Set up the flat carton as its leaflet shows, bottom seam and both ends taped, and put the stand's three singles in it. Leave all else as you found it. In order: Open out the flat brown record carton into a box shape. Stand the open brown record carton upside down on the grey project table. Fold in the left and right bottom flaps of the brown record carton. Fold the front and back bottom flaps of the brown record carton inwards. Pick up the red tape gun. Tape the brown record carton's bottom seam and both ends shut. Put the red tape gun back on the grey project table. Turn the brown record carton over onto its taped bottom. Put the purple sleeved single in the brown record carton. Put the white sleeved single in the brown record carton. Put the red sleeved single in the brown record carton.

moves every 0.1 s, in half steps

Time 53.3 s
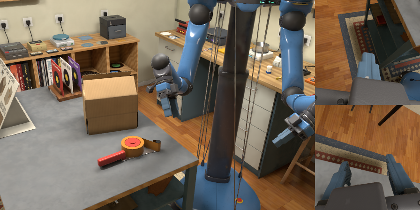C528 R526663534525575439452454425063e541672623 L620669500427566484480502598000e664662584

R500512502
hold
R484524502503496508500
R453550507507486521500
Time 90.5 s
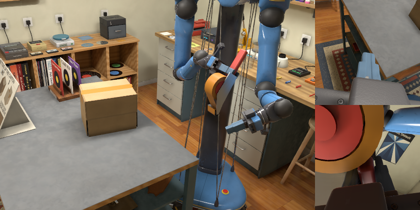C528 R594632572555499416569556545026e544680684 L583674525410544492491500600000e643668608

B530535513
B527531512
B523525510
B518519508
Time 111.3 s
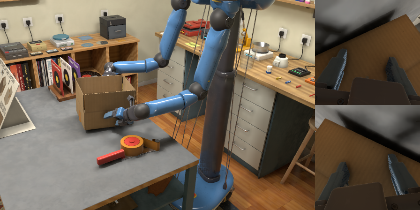C528 R428717661487552416569565530070e513676726 L450717609430552548431435470070e561677620

R496512517 L508512489
R489484532500500498500 L514486472
R484458541 L518462461
R482434543 L520436459
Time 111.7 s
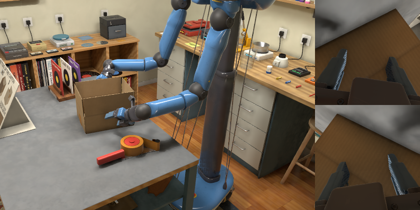C528 R426712667488552415570564530070e512676727 L453712604430552549430435470070e561676619

R484424539 L518426461502500498500
R489452524 L511454476
L503490491
hold
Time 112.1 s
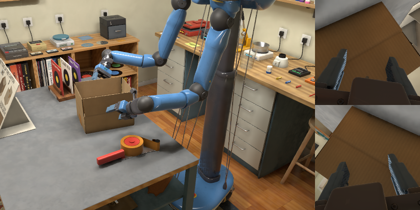C528 R424700672488552416571564530070e510675729 L456700598431552550430436469070e560676617

L500510500
R500508500
R500498502e500490500 L502500500e500490500
R500484502e500474500 L500484500e500474500
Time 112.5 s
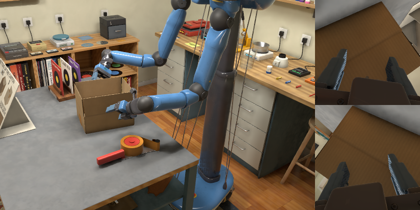C528 R424699672489552415571564530070e510675729 L456700598431552550430436469070e560675617

R500470500e500462500 L500468500e500462500
R502460500e500458500 L500460502e500458500
R502458500e500458500 L502460502e500458500
R500464500e500458500 L500464500e500458500
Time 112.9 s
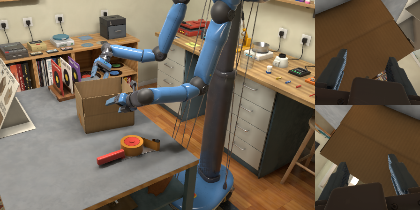C528 R424689672488552415570564530070e510666729 L456689599431552550430436469070e560666617

R500470500e500458500 L500468500e500458500
R500474500e500458500 L500474500e500458500
R500486500e502464500 L500486500e502464500
hold
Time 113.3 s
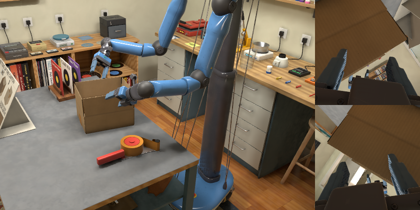C528 R424681672489552415570564530070e510657729 L456682598431552550430436469070e560658617

hold
hold
R500508500
hold
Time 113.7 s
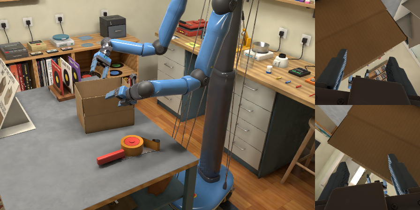C528 R424681672489552415571564530070e510657729 L456682598431552550430436469070e560657617

B501497502
B503488509
L500510502 B508473520
B512460530
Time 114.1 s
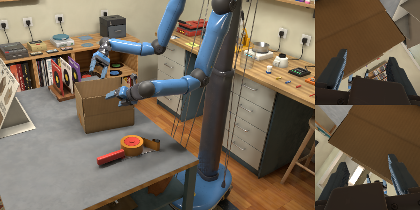C528 R422681671491553415569564533070e505657731 L456682598429552548431436467070e559657621

B515451536
B516450538
B515454535
B511464527
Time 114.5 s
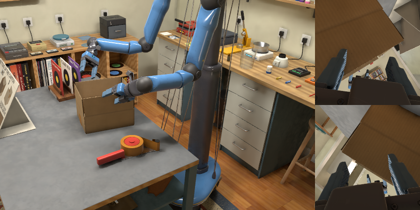C528 R408682673501552414566564539070e486657739 L450682604425553539434436460070e552657635

B506479517
L513508490500500502500
hold
L509508495
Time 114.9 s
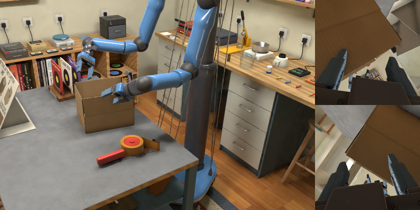C528 R406681670503552415564564542070e481657740 L450682603423552537436436458070e550657639

hold
hold
hold
hold
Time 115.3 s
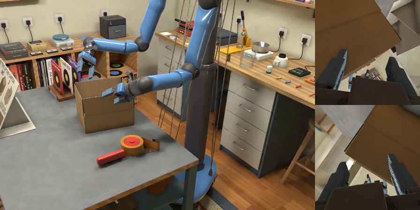C528 R406681671503552415564564541070e481657740 L450682603423552537436436458070e550657639

hold
hold
hold
R482484529519508505470 L516496500483508494500
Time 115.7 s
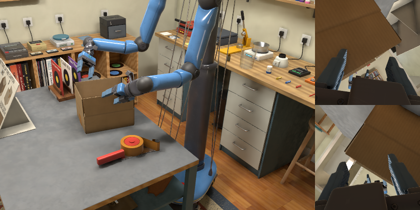C528 R406681670503552415564564542070e481657740 L450682603423552537436436458070e550657639

R458468559540516508500 L528492500464516487500
R450472570546520511500 L536492499457520486500
R452486572546518511500 L540494494458522490500
R451492574548518511500 L543494489459522494500
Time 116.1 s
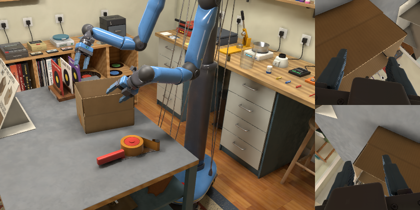C528 R396674684488576436566554552044e477655740 L457678602433568529427433487070e551658640

R451496576548518511500 L545494487457522494500
R453498578548518511500 L544492485457522496500
R454502582550518509500 L540490484457522498500
R454504584550518507500 L540490486457520498500
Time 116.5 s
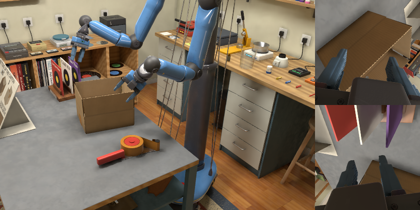C528 R386671701475592469570539560040e471652738 L467674599438577516426436522070e554659643

R454504584549518503500 L538490486457518496500
R456504586551518500500 L538490486457518496500
R463504587552516496500 L536488486459518496500
R468504584549514493500 L534490487461514494500
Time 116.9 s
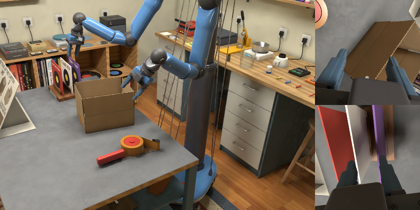C528 R376670720474596507578517561040e462648735 L476669596441581498430450551070e559660648

R473502577547512489500 L530492487465512493500
R485502547529508492500 L519500493479508495500
R496506515512504498500 L506506497493502497500
R500510502
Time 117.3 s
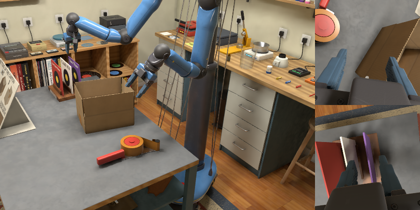C528 R373669731480593529582500558040e457644733 L480667594444582488432462562070e561661650

hold
R500512502
R495536507
R492560511
